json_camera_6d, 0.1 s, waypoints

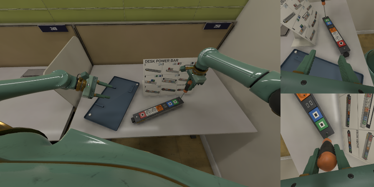R 312 -47 604, 0 58 81, -9 -81 58, 33. L -179 -10 532, 81 24 54, -7 95 -31, 55. Base. Head 16 54. Camera 1425, 0 -58 -81
{"right": {"position": [0.312, -0.047, 0.604], "rotation": [-0.996, 0.074, -0.049, -0.089, -0.811, 0.579], "gripper": 0.033}, "left": {"position": [-0.179, -0.010, 0.532], "rotation": [0.581, -0.219, -0.784, -0.068, 0.947, -0.314], "gripper": 0.055}, "base": [0.000, 0.000, 0.000], "head": [0.275, 0.949]}

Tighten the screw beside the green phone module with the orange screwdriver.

{"right": {"position": [0.312, -0.048, 0.605], "rotation": [-0.699, 0.583, -0.415, -0.715, -0.568, 0.407], "gripper": 0.023}, "left": {"position": [-0.178, -0.010, 0.532], "rotation": [0.579, -0.220, -0.785, -0.065, 0.947, -0.314], "gripper": 0.055}, "base": [0.000, 0.000, 0.000], "head": [0.287, 0.949]}
